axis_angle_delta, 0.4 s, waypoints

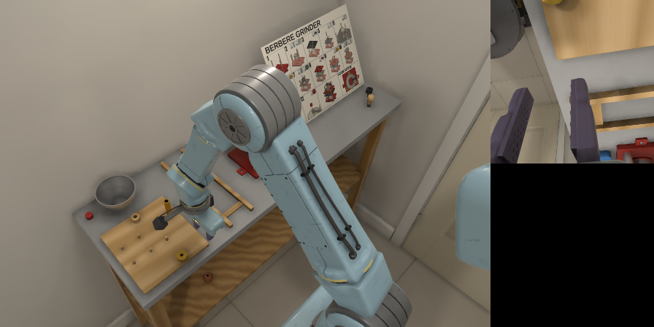R 485 47 886, 0 0 -100, 100 4 0, 35. Base. Camera 19 331 1705, 49 -46 -74, -69 -73 0

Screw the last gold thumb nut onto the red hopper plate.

position: 1.1 6.9 -3.3; rotation: -0.01 0.00 1.00 12.3
base: 0.0 0.0 0.0
